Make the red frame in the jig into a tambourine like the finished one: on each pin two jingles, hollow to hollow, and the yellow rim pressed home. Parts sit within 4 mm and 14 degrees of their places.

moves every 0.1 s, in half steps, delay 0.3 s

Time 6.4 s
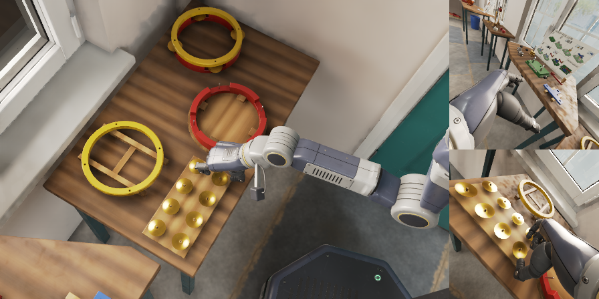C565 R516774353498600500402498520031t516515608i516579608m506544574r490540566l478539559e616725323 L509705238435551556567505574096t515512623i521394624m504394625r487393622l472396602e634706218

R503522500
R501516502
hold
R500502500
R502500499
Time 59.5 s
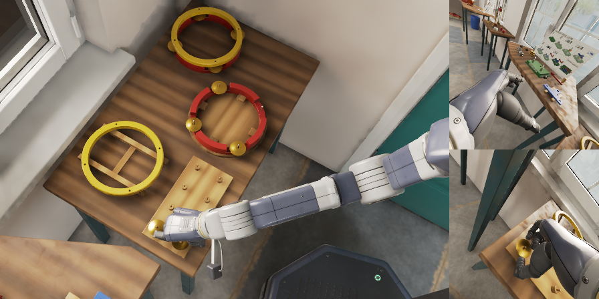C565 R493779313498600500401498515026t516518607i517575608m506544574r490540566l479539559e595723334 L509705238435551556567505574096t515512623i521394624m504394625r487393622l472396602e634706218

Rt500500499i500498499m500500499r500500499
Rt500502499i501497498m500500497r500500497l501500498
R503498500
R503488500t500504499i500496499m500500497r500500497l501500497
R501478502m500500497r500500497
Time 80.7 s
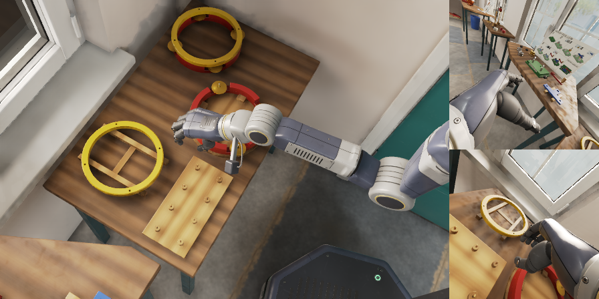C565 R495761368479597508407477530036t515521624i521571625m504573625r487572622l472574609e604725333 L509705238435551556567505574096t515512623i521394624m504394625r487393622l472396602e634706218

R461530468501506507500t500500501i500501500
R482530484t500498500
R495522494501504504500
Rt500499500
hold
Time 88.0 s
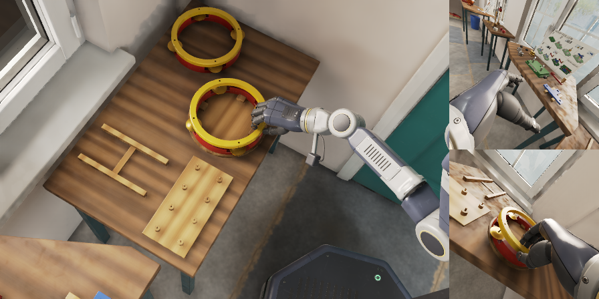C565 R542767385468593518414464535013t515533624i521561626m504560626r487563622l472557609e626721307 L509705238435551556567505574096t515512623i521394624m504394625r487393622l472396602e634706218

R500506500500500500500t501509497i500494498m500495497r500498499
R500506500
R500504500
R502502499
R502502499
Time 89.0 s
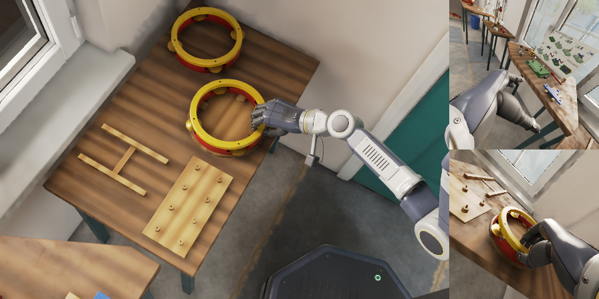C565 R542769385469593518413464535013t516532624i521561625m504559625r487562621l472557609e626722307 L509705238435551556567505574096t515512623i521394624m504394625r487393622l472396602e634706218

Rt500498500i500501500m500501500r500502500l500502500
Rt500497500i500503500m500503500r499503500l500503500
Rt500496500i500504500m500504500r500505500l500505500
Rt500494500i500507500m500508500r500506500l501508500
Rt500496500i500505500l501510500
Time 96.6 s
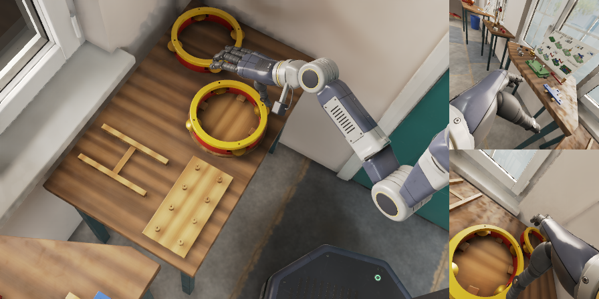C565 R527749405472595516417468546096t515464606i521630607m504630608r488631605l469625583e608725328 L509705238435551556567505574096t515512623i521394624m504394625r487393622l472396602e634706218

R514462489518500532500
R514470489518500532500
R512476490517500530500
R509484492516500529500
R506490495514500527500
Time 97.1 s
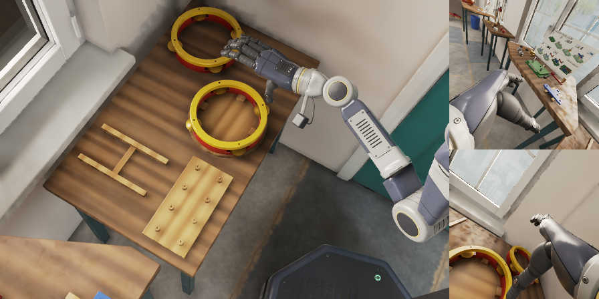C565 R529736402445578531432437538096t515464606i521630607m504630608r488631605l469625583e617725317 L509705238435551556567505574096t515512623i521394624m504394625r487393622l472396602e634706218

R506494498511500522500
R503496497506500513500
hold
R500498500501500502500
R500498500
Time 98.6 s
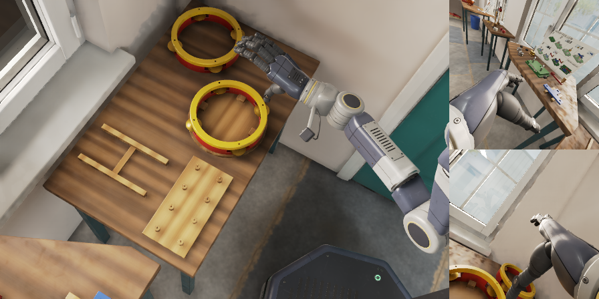C565 R530732401429557540450418529096t515464606i521630607m504630608r488631605l469625583e622723311 L509705238435551556567505574096t515512623i521394624m504394625r487393622l472396602e634706218

done
